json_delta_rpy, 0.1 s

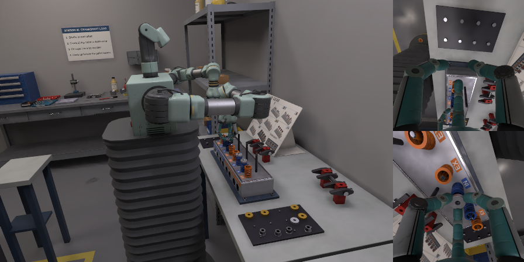R 376 86 151, 0 0 -100, -50 87 0, 22, tips 0 -20 146, 17 8 145, -16 8 145. L 377 359 224, 0 0 -100, 82 57 0, 41, tips 0 28 146, 25 -14 146, -25 -14 147. Base. Camera 34 -1056 625, 15 93 -34, 98 -18 -6

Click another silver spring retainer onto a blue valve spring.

{"right": {"position": {"x": 0.1, "y": -0.6, "z": -2.3}, "grip": 0.05}}
